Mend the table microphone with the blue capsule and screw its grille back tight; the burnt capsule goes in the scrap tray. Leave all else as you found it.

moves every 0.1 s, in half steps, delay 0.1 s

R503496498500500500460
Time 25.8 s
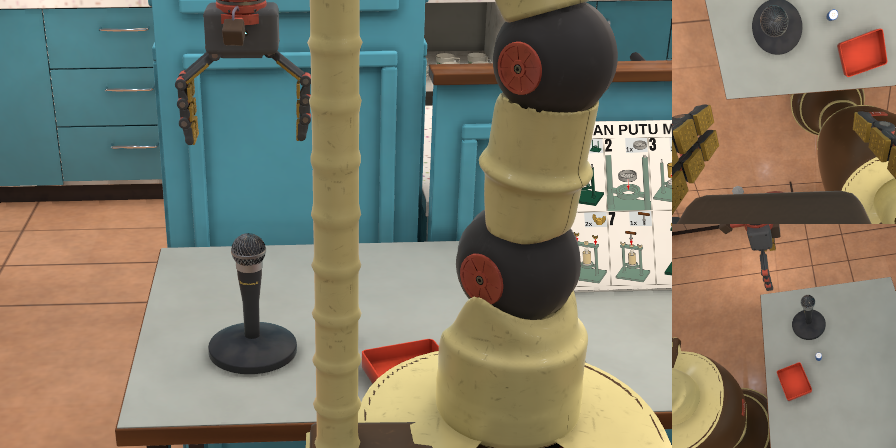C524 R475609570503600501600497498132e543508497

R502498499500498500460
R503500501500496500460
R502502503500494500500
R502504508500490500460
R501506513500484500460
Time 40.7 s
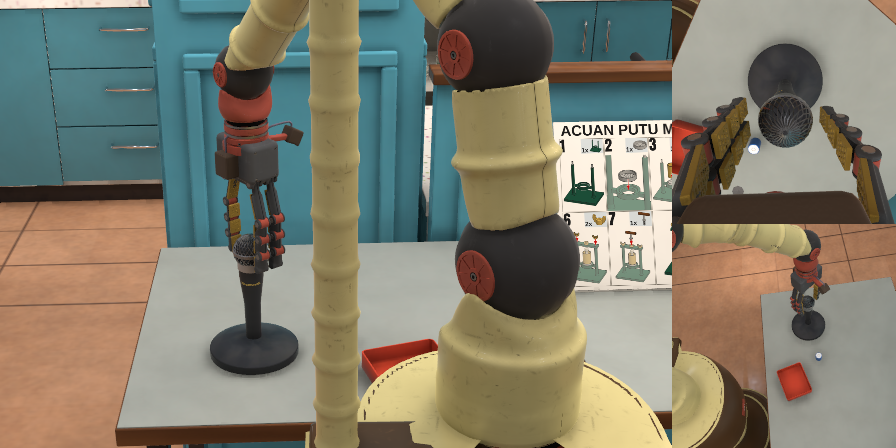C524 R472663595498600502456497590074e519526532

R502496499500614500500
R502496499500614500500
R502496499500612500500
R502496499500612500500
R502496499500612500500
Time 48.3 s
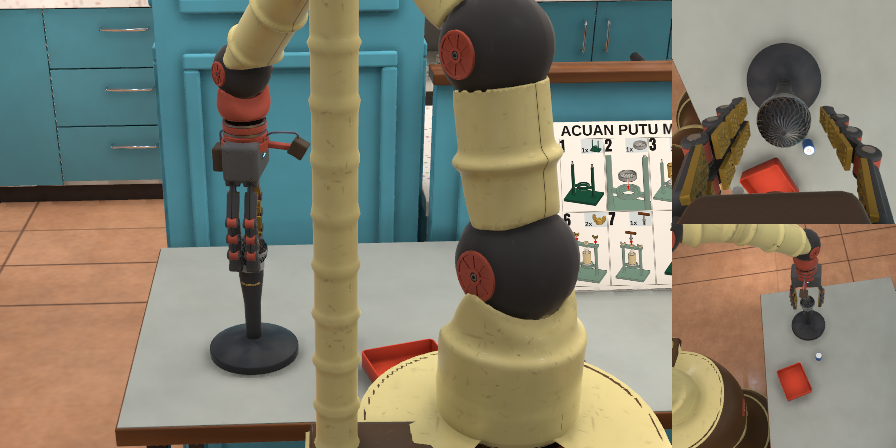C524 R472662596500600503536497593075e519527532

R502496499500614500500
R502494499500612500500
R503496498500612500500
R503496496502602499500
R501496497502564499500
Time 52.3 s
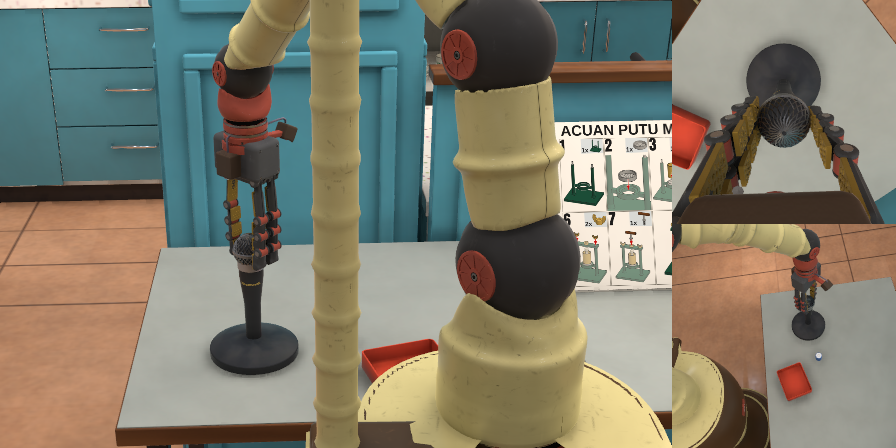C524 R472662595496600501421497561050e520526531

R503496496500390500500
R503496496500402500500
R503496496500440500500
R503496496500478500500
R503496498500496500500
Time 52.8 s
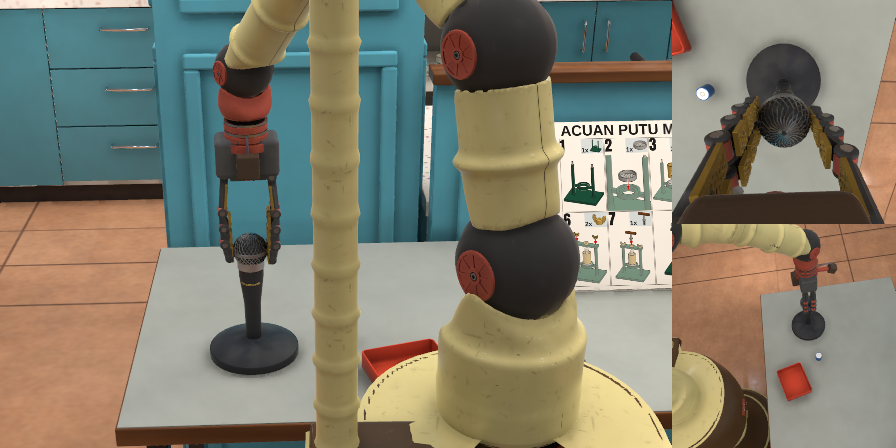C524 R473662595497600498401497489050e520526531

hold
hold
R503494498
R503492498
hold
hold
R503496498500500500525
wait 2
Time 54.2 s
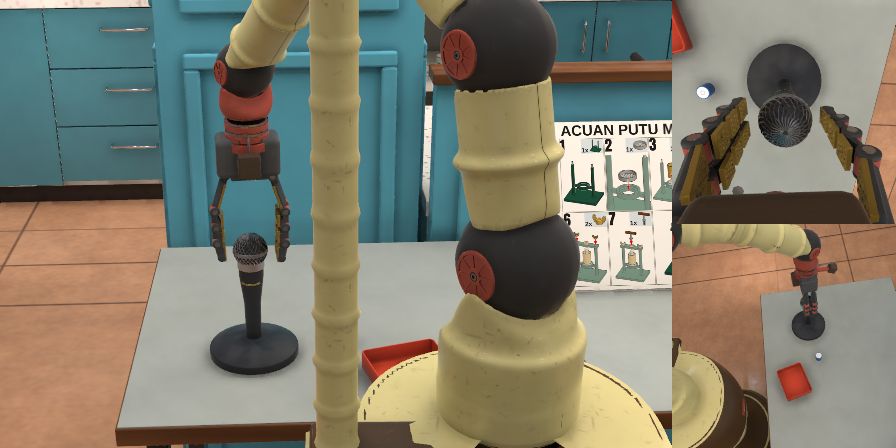C524 R473662595497600498401497489075e520526531

hold
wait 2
R503496498500524500500
R501498497500568500500
R501498497500600500500
R501496497500612500500
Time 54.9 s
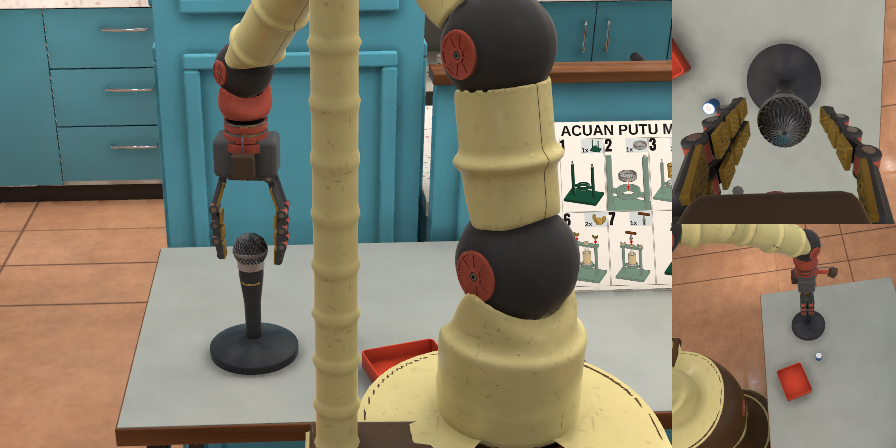C524 R472662595496600499405497530075e520526531

R502496499500614500500
R502496499502614499500
R503498498502612499500
R503496498500612500500
R503496498500612500500
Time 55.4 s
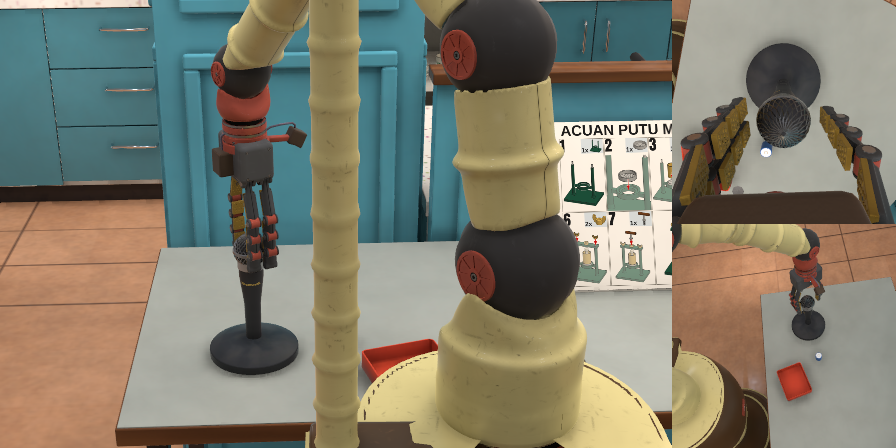C524 R472662595498600503466497594075e520526531

R502496499500612500500
R501498497500612500500
R501496497500614500500
R501496497500614500500
R503496498502612499500
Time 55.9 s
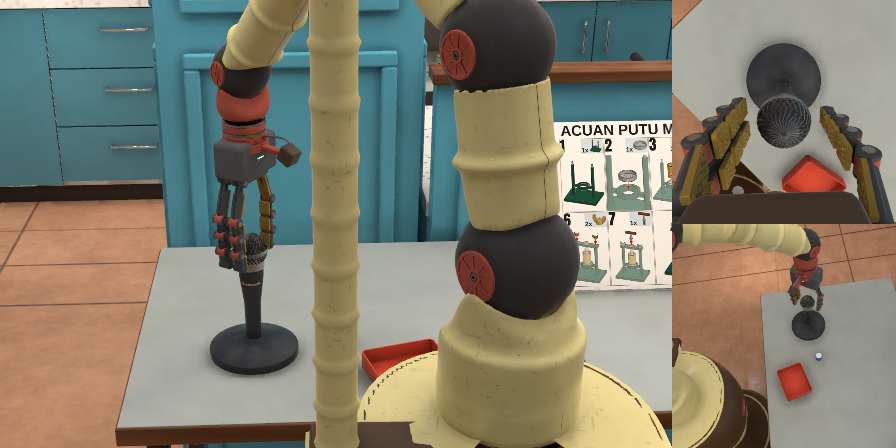C524 R471662596502600503570497571075e519527532

R503498498500612500500
R503496496501602502500
R502496499500564500500
hold
R501496497500502500500
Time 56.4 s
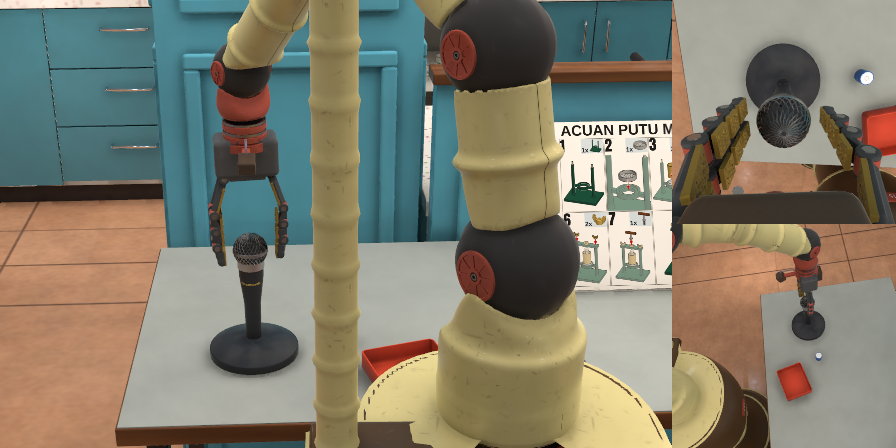C524 R472662596504600501599496510075e519527532

R503496496
hold
hold
hold
R502498499500500500460
R501498497500500500460
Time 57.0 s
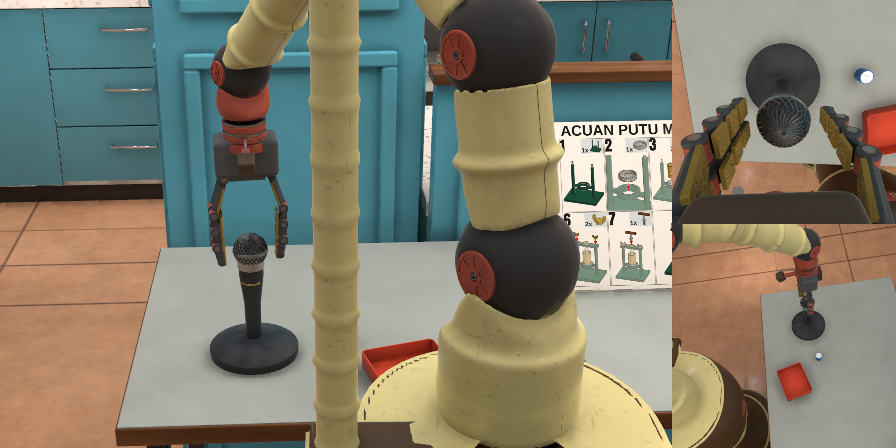C524 R472662596504600501599496511075e519527532

R501496497500500500460
hold
R503496498501500502460
R503496498501500502460
R503496498500500500460
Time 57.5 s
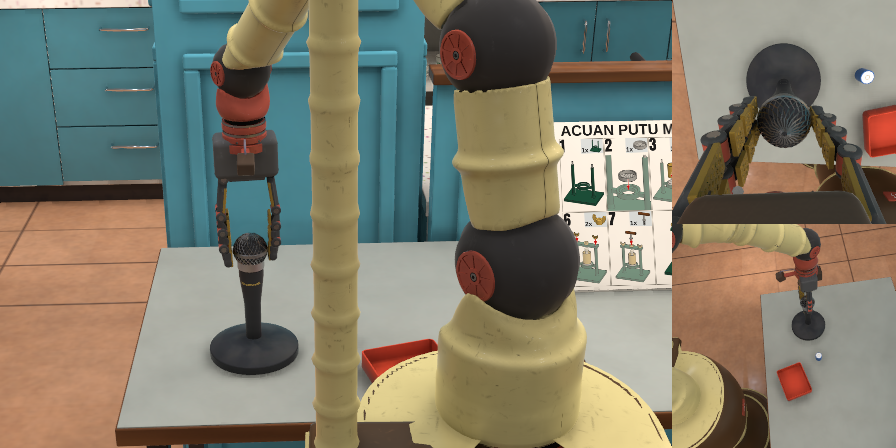C524 R472662596503600502599497511050e520527531

R502496499500500500490
R502496499500500500490
R502496499500500500490
hold
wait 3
R503496498500490500500
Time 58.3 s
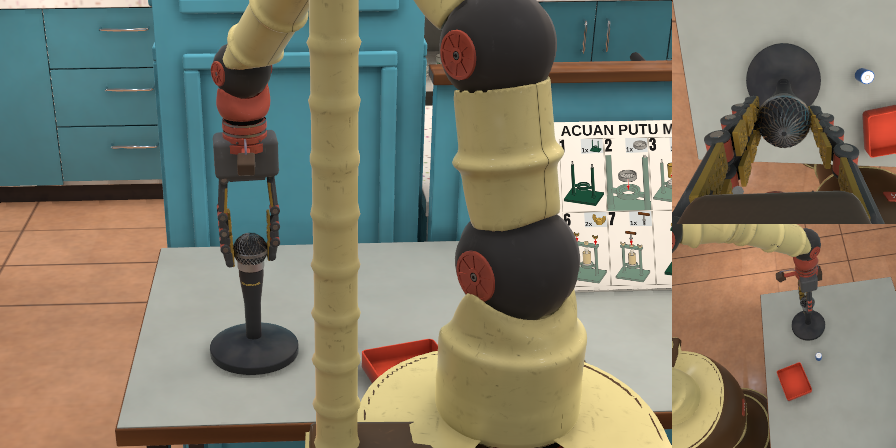C524 R472662596503600501599496511050e520527532

R503496498500452500500
R503496498500414500500
R503496496500394500500
R501496497500392500500
R501496497500392500500
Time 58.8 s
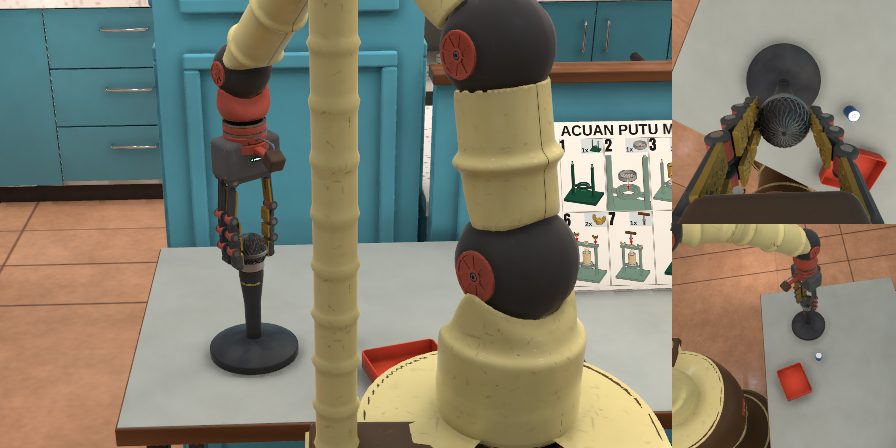C524 R472662596502600503568497573050e520527531

R501496497500392500500
R501496497500390500500
R501496497500390500500
R501496497500390500500
R502496499500392500500
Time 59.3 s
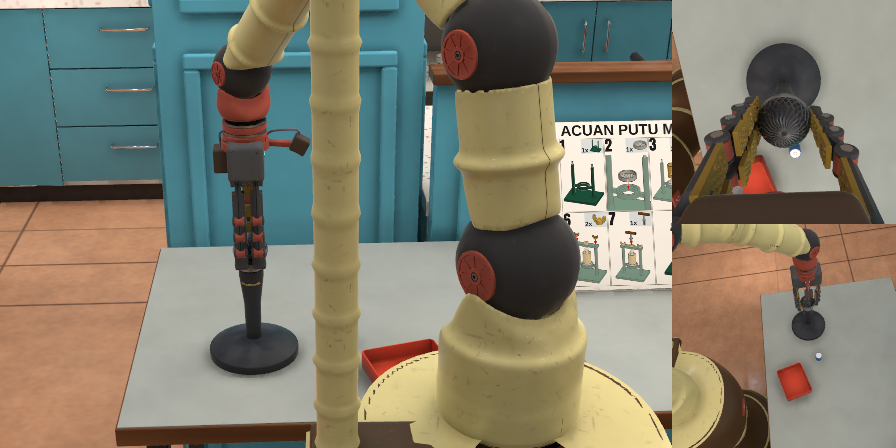C524 R472662595498600503477497597050e520527531

R502496499500392500500
R501496497500392500500
R501496497500390500500
R503496496500390500500
R503496496500392500500
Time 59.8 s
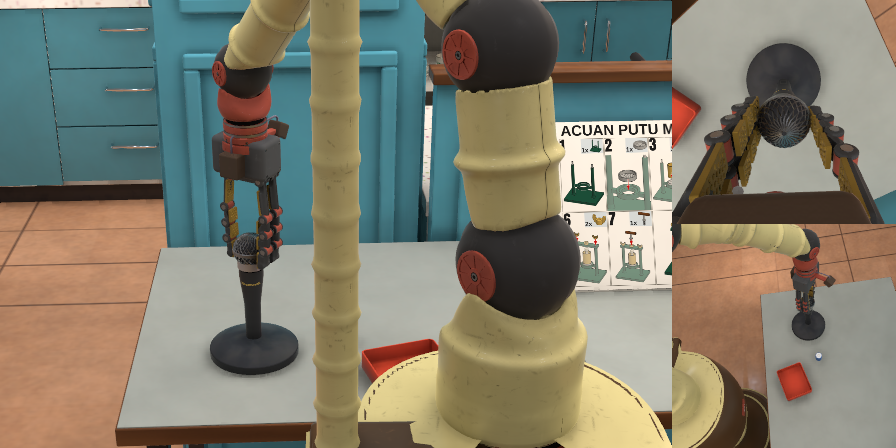C524 R472662595496600500406497535050e520526531

R503496496500402500500
R503496496500438500500
hold
hold
R503496498500500500500
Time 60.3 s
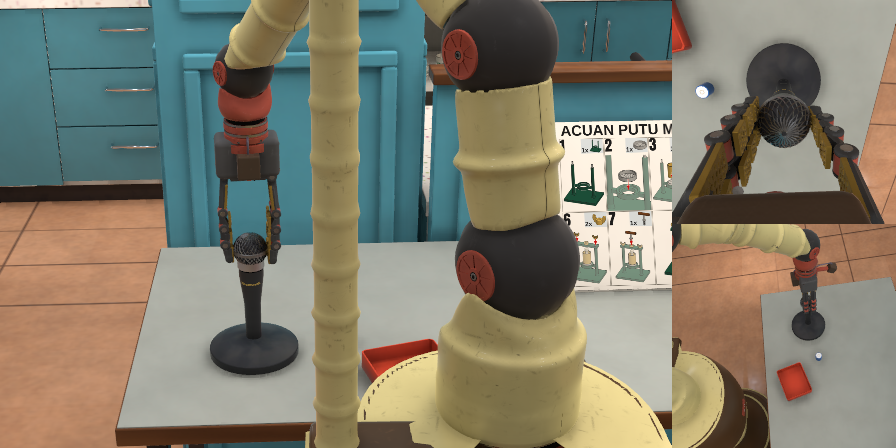C524 R473662595497600499401496489050e520526531

R503494498
R503492498
hold
hold
R503496498500500500525
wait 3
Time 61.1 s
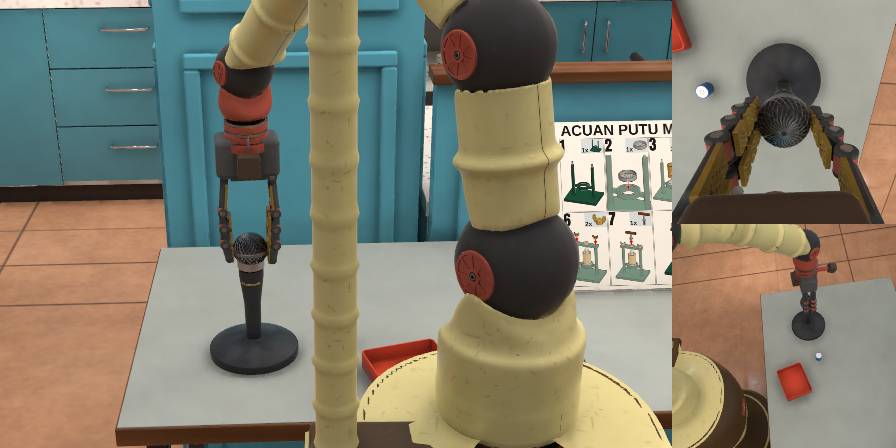C524 R473662595497600498401497489051e520526531

hold
hold
hold
hold
hold
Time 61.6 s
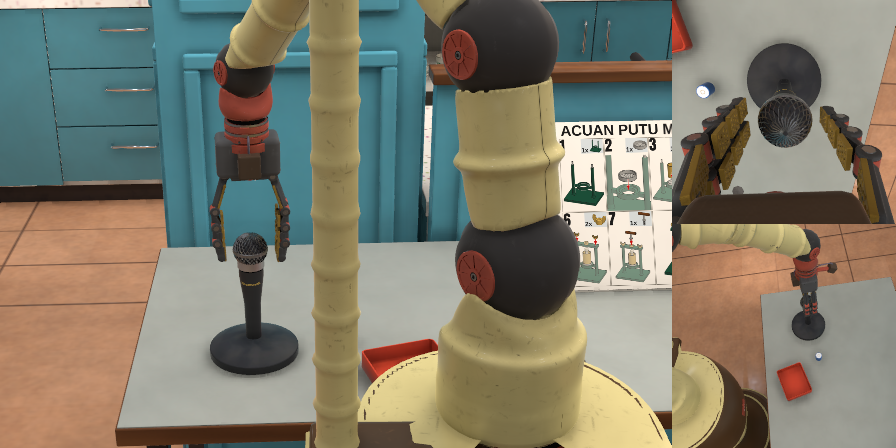C524 R473662596497600498401497489075e520526531

hold
R501496497500524500500
R501496497500568500500
R501496497500600500500
R503496498500612500500
R502496499500614500500
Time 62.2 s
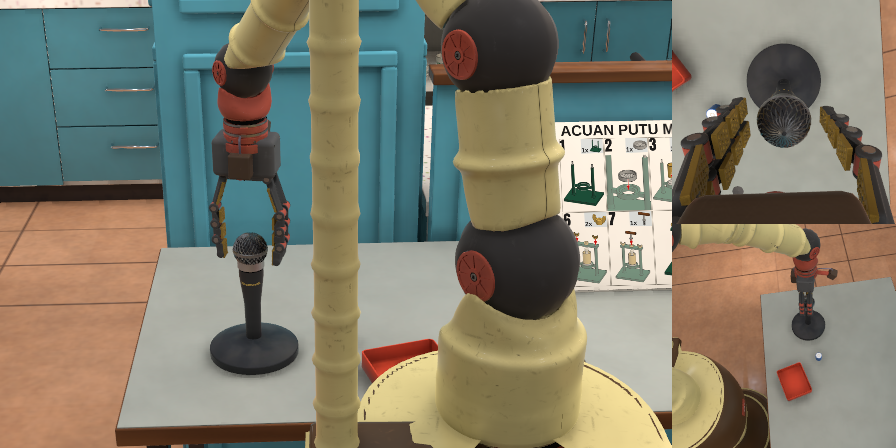C524 R472662595496600500408497539075e520526531

R502496499502614499500
R501498497502612499500
R503498496500612500500
R503496498500612500500
R503496498500612500500
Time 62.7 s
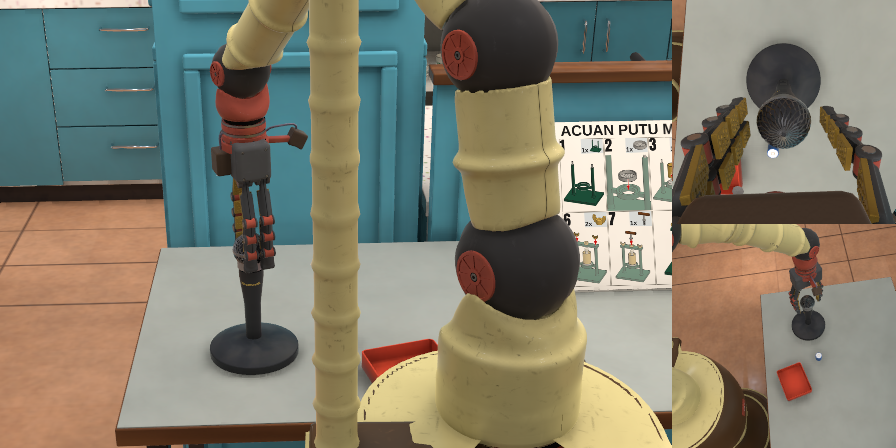C524 R472662595498600503475497597075e520527531

R502496499500612500500
R503496496500614500500
R503496496500614500500
R503496496500612500500
R502496499500612500500
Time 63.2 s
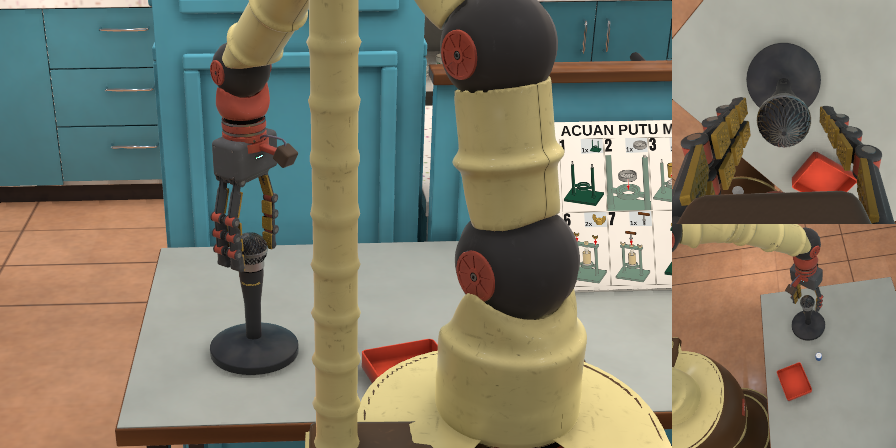C524 R472662596502600503577497564075e520527531

R502496499500602500500
R502498499500564500500
hold
R503496496
hold
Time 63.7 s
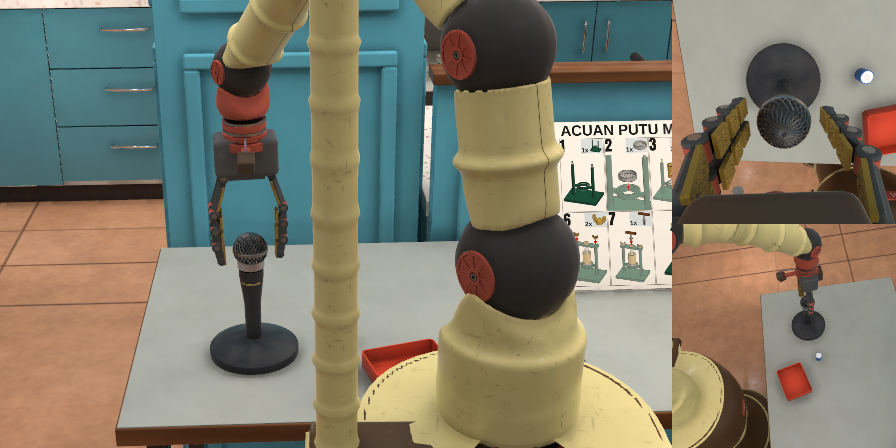C524 R472662596504600501599496511075e520527532

hold
hold
R502498499500500500460
R502498499500500500460
R503496498500500500460
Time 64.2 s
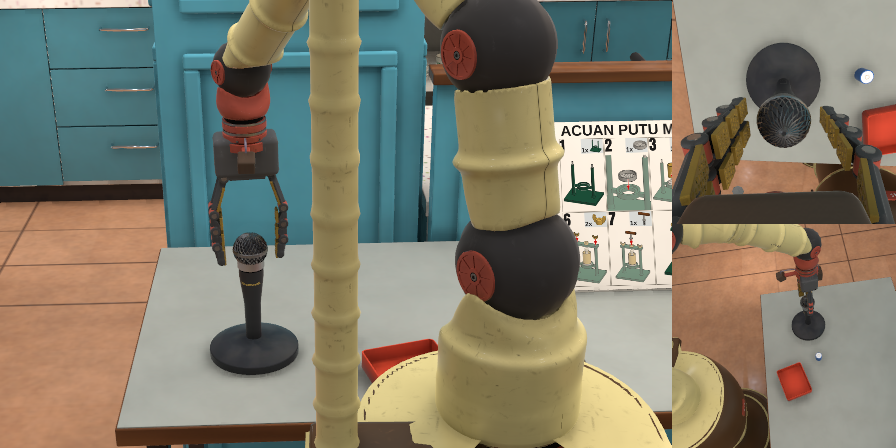C524 R472662596504600501599496511074e520527532

hold
R503496496503500501460
R501496497500500500460
R501496497500500500460
R503496498500500500490
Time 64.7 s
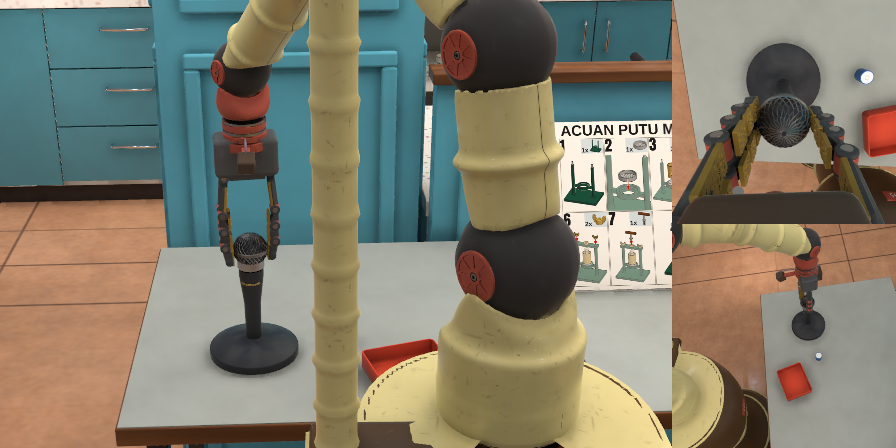C524 R472662596504600501599496511050e520527531

R503496498500500500490
R503496498500500500490
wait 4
R501496497500490500500
R502496499500452500500
R503496498500414500500
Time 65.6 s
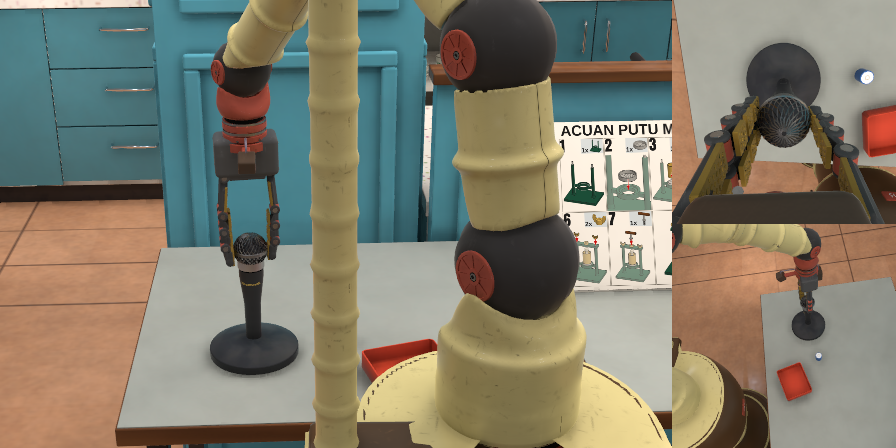C524 R472662596503600501598496517050e520527531

R503496498500394500500
R501496497500392500500
R501496497500392500500
R501496497500392500500
R501496497500390500500
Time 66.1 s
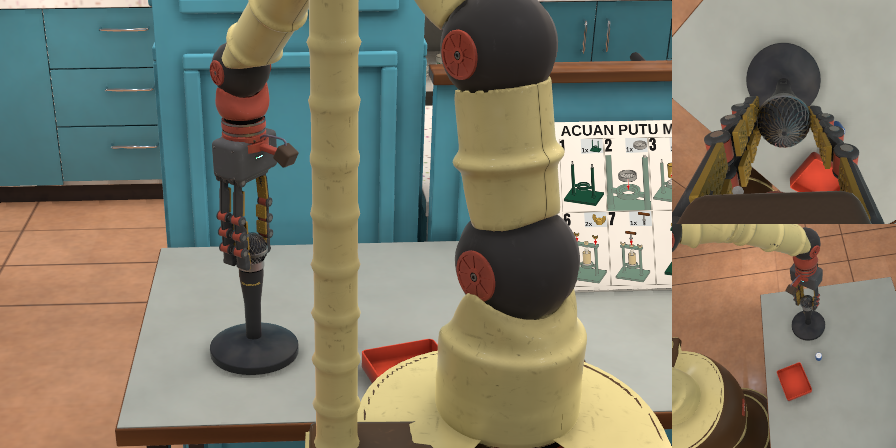C524 R472662596501600503553496585050e520527531

R501496497500390500500
R501496497500390500500
R502496499500392500500
R502496499500392500500
R502496499500392500500
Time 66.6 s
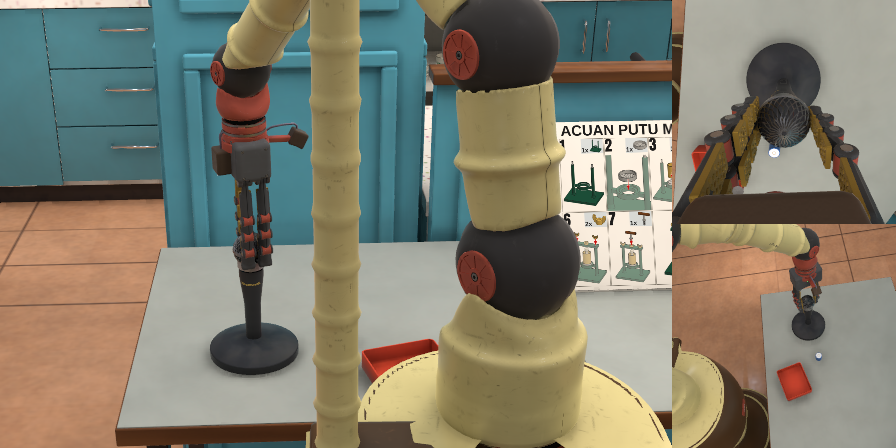C524 R472662595498600503450497586050e520526531

R502496499500390500500
R502496499500390500500
R501496497500392500500
R501496497500402500500
R501496497500438500500
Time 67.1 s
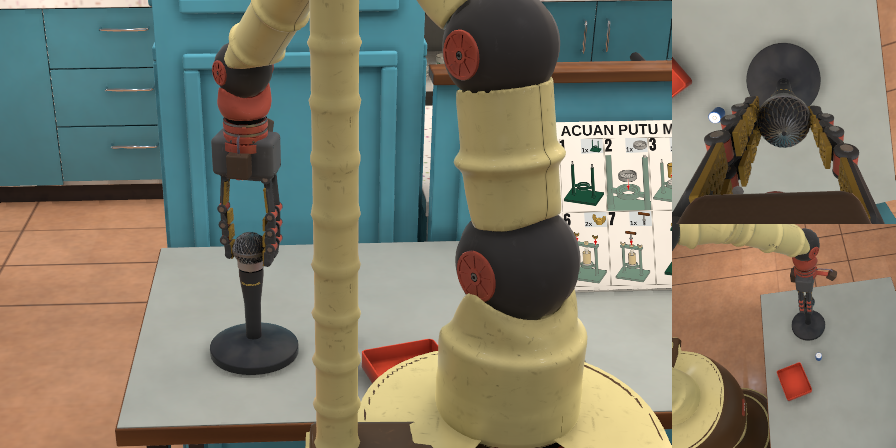C524 R473662595496600500400497507050e520526531

hold
hold
R502496499500500500500
R502494499
R502492499
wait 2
R503496498500500500525
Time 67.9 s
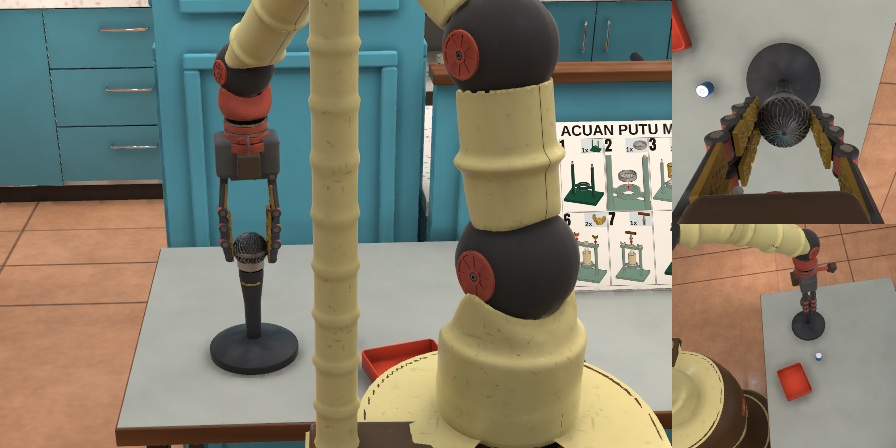C524 R473662595497600499401496488050e520526531

hold
hold
hold
hold
hold
hold
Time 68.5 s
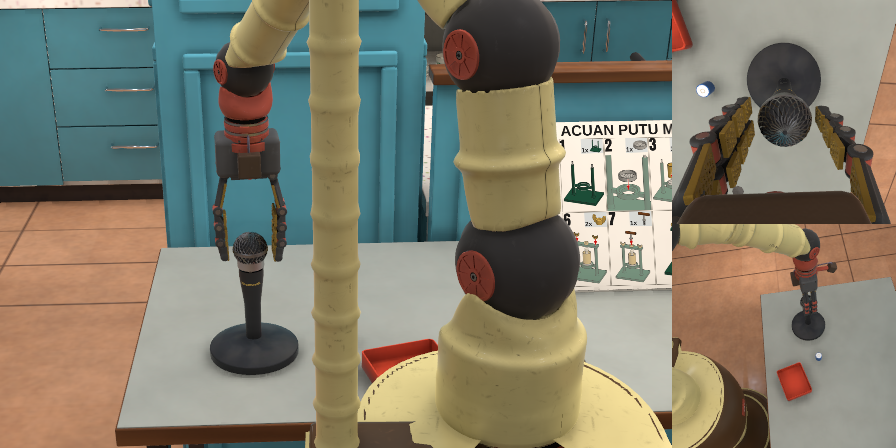C524 R473661596497600499401496488074e520526531

hold
hold
hold
R501496497500524500500
R501496497500568500500
R501496497500600500500
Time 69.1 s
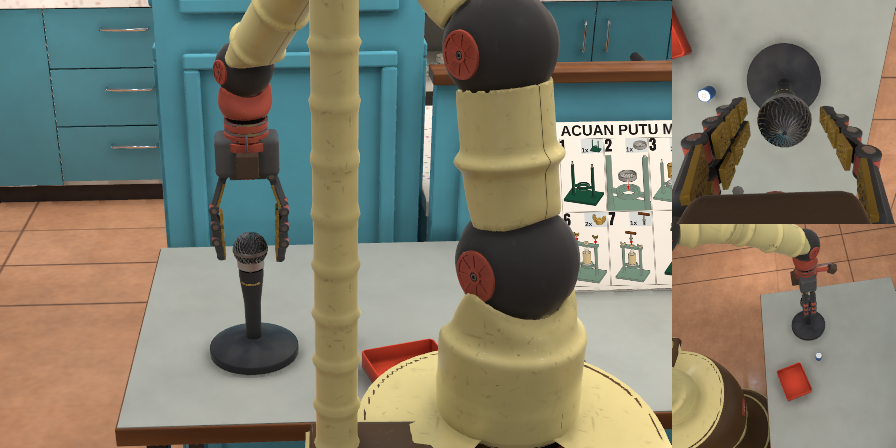C524 R473661595497600499401497510075e520526531

R503498498500612500500
R503498498500614500500
R502496499502614499500
R501496497502612499500
R501496497500612500500
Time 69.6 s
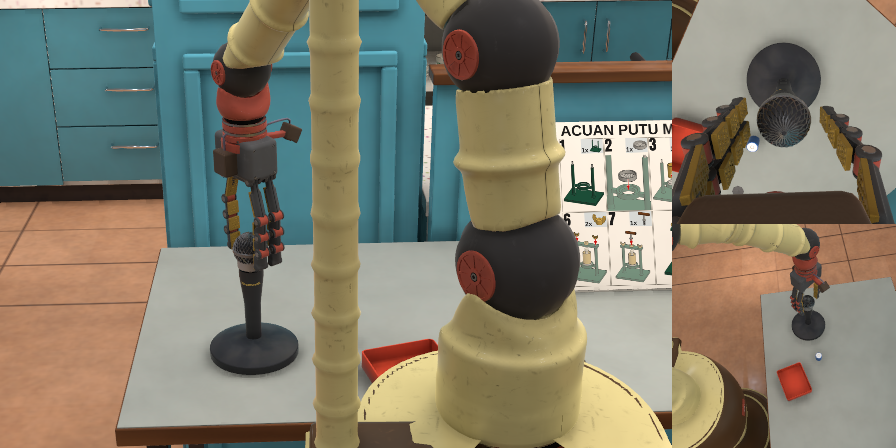C524 R472661595498600503447497585075e520526531

R503498498500612500500
R504496500500612500500
R503496498500612500500
R503496498500614500500
R503498496500614500500
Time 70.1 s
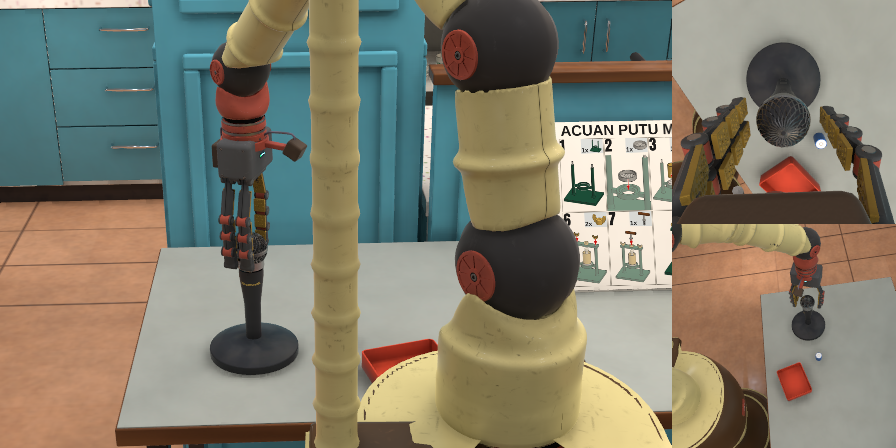C524 R472661596501600503553497585075e520527531

R501498497500612500500
R501496497500612500500
R502496499500602500500
R502496499500564500500
R503496496
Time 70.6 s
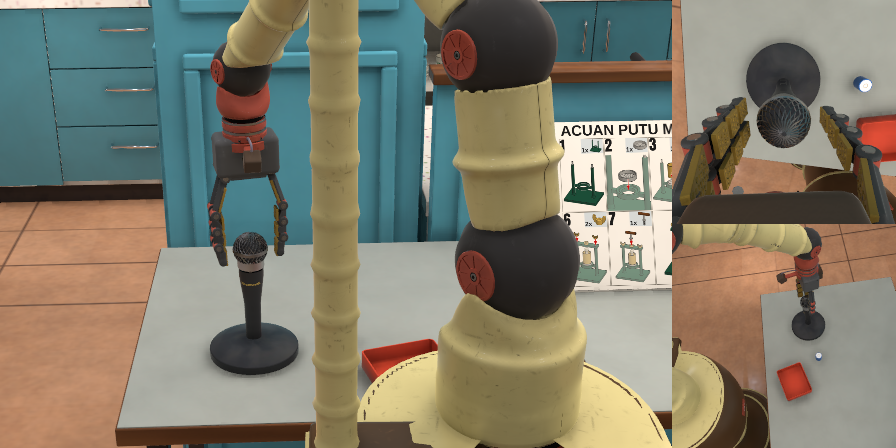C524 R472662596504600501599496513075e520527532

hold
hold
hold
R502496499500500500460
R502496499500500500460
R502498499500500500460
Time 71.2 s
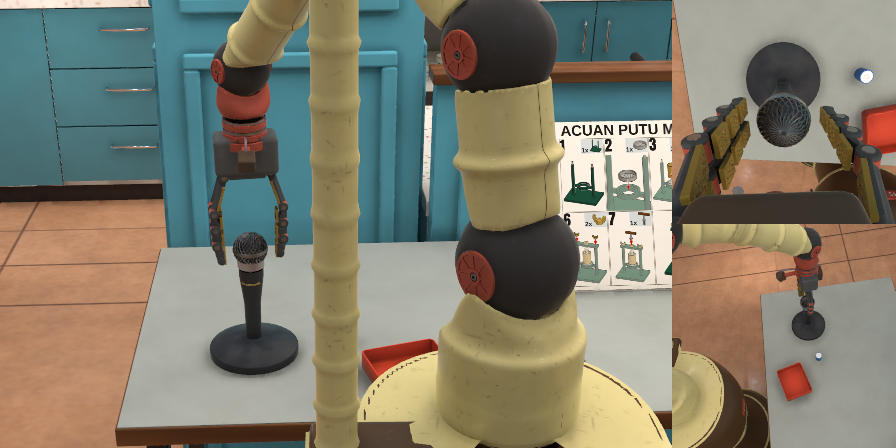C524 R472661596504600501599496512075e520527532

hold
hold
R503496496503500501460
R503496496501500502460
R503496496500500500460
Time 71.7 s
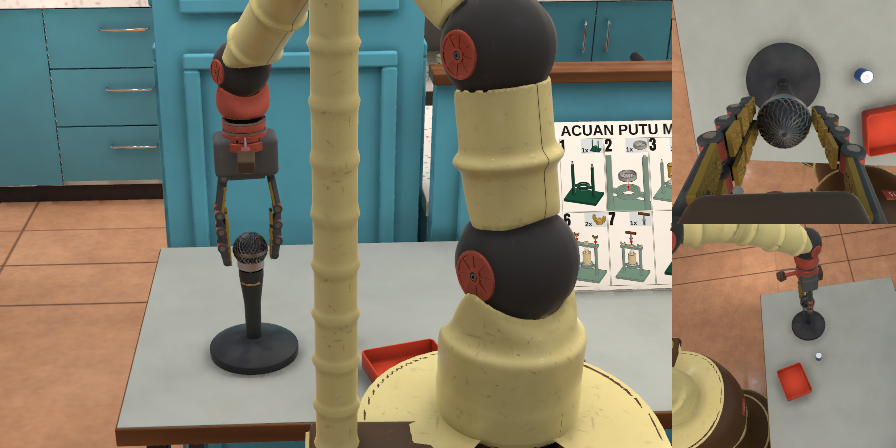C524 R472662596504600501599496512050e520527531

R502496499500500500490
R503496498500500500490
R503496498500500500490
hold
hold
hold
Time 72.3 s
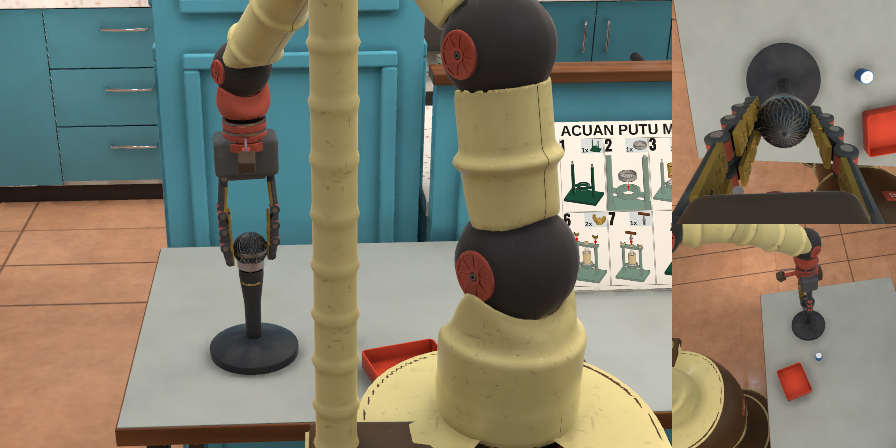C524 R472662596503600501599497512050e520527531

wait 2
R501496497500492500500
R501496497500460500500
R503496496500428500500
R503496498500412500500
R503496498500410500500
R503496498500432500500
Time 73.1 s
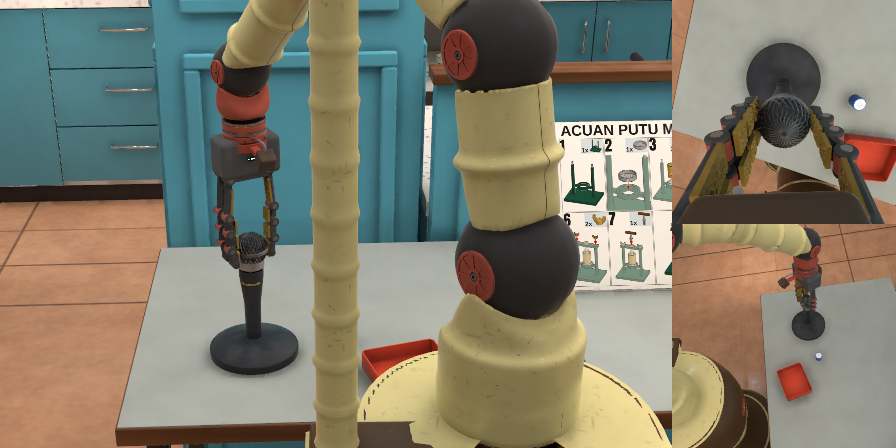C524 R472662596503600502585497552050e520527531

R502496499500468500500
R501496497500492500500
hold
hold
hold
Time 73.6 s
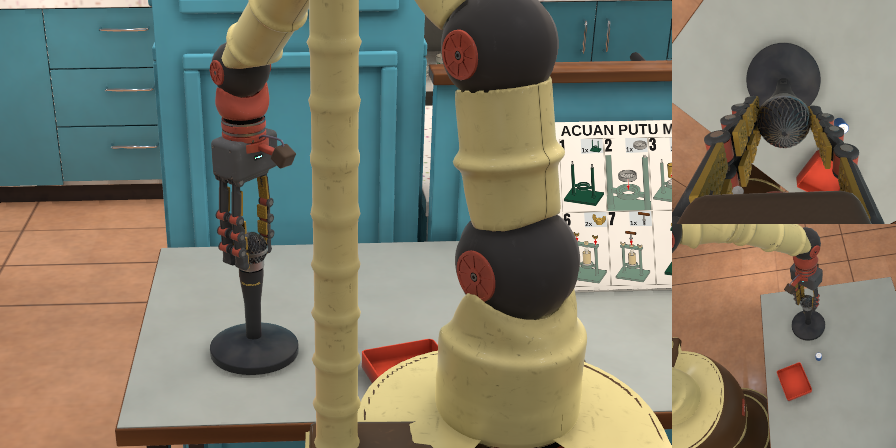C524 R471662596502600503566497575050e520527531

R502494499
R502492499
hold
hold
hold
hold
R501494497
hold
hold
R502494499500500500525
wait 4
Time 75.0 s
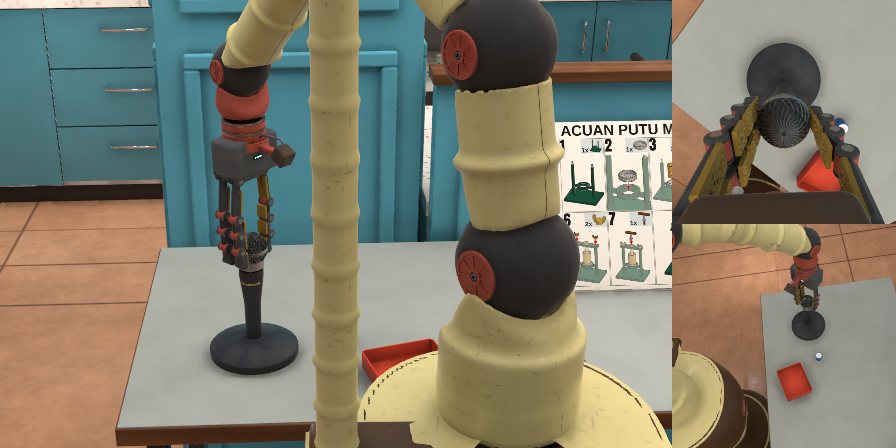C524 R471661596502600503566496575056e520527531

hold
R503498496
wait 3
R503496498500500500460
R503496498500500500460
R503496496500500500460
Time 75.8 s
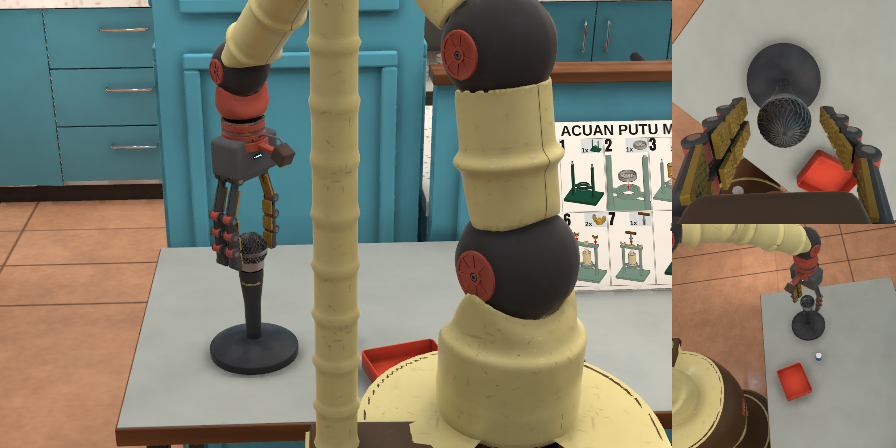C524 R471661596502600503566497575075e520527531

hold
hold
R502496499501500502460
R502496499501500502460
R503496498500500500460
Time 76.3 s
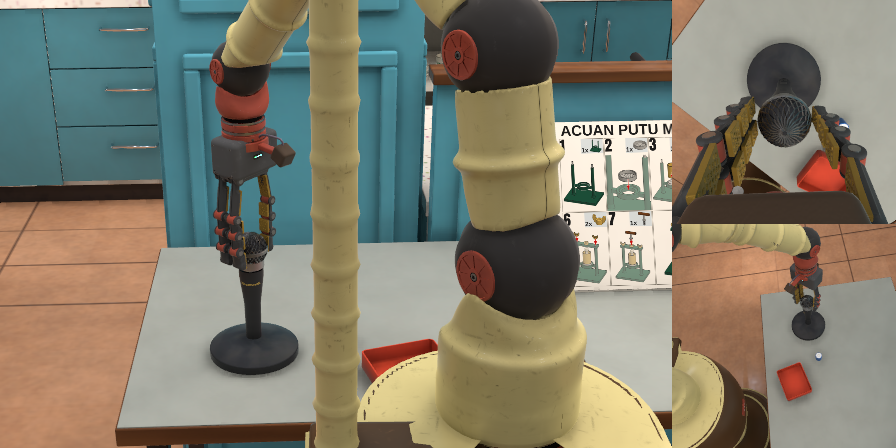C524 R471661596502600503566497575050e520527531

R503498496500500500460
R503498496500500500490
R503498496500500500490
R502498499500500500490
hold
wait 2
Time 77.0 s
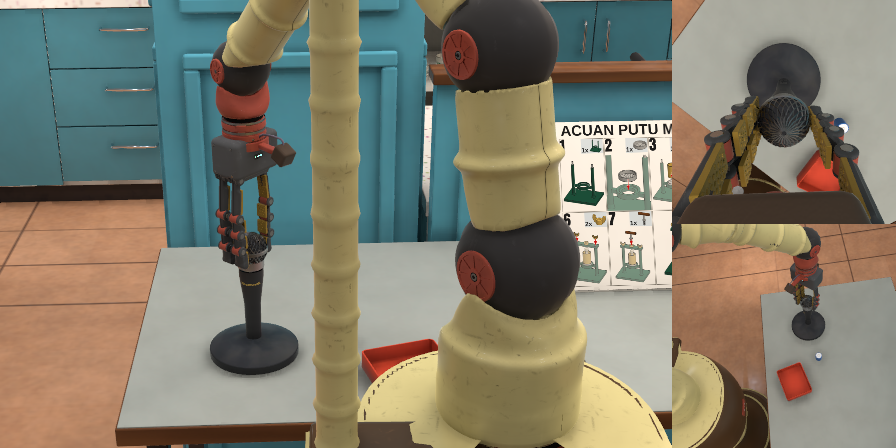C524 R471661596502600503566497575050e520527531

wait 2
R501498497500496500500
R501498497500482500500
R503496496500466500500
R503496498500458500500
R503496498500456500500
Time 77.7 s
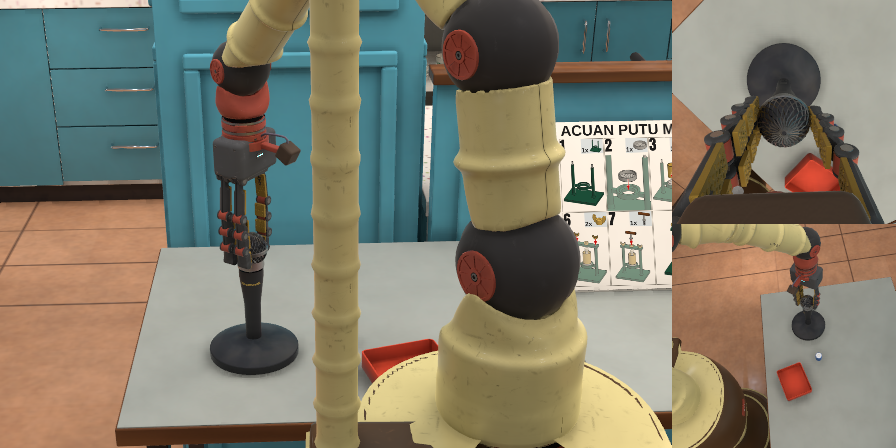C524 R471661596501600503549497587050e520527531

R503496498500456500500
R503496498500458500500
R503496496500458500500
R501496497500458500500
R502496499500456500500
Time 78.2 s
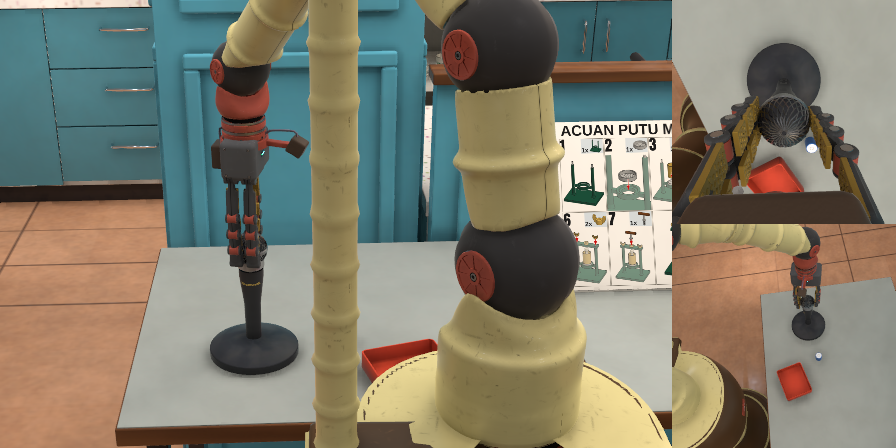C524 R472661595500600503513497599050e520527531

R503496498500456500500
R503496498500458500500
R503496498499458498500
R501496497497458499500
R501496497498468501500
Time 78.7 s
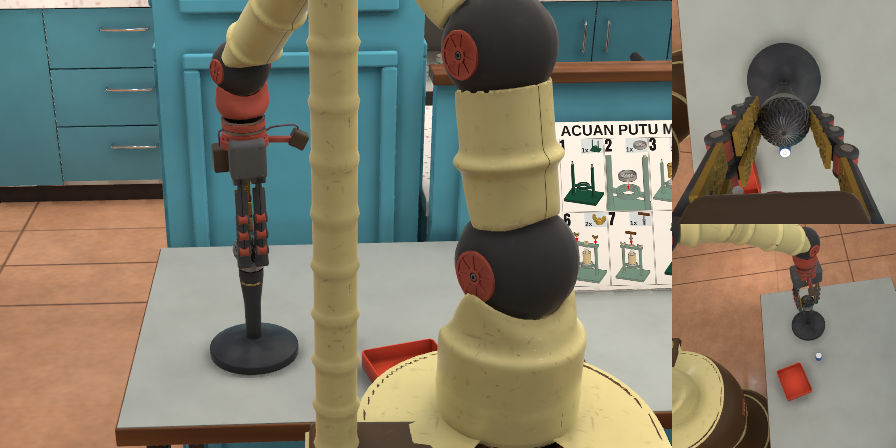C524 R472661595499600503474497597050e520527531

hold
R502496499498496501500
hold
hold
hold
R501496497500472500500
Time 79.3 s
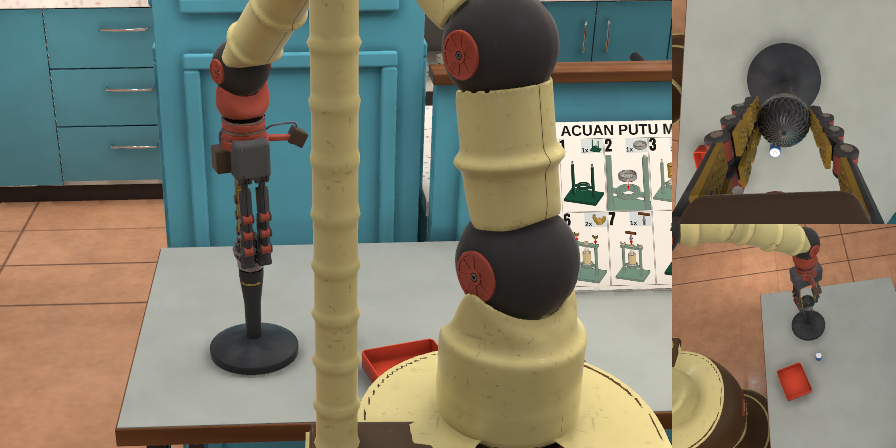C524 R472661595498600503468497595050e520527531

R501496497497428499500
R503496496497398499500
R503496498497388499500
R503496498497388499500
R503496498497388499500
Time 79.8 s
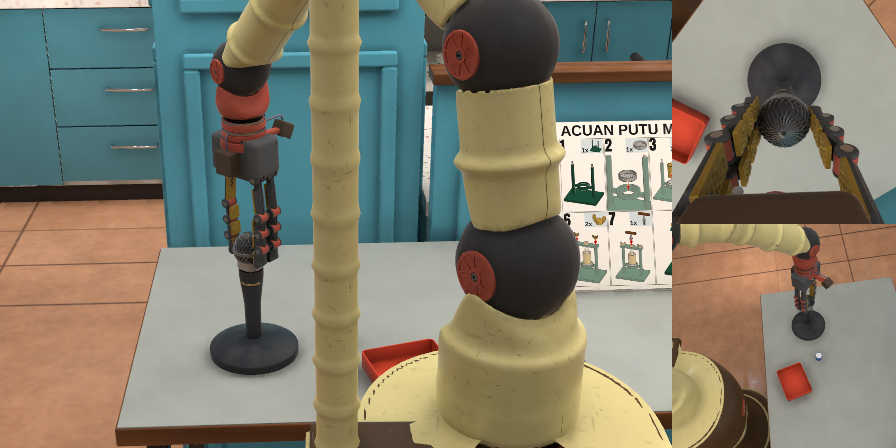C524 R472661595497600500413497549050e520527531

R503496498499414498500
R503496496499458498500
hold
hold
R503496496500500500500
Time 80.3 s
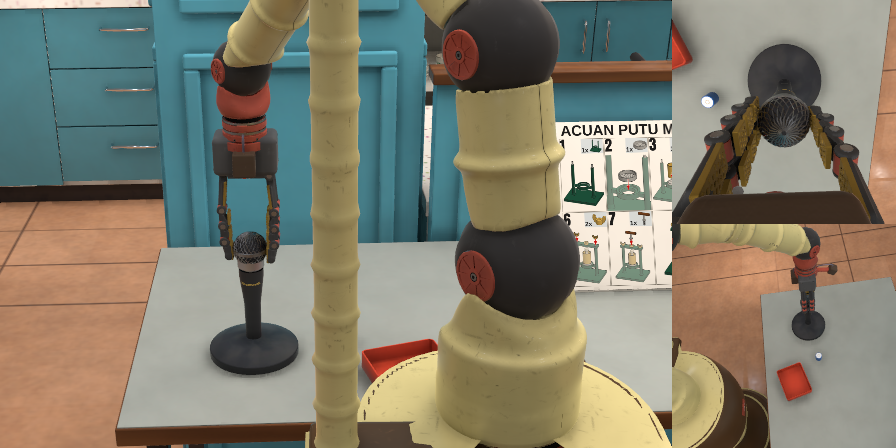C524 R473661595497600499400497502050e520526531

R501494497
R501492497
hold
hold
R503496496500500500526
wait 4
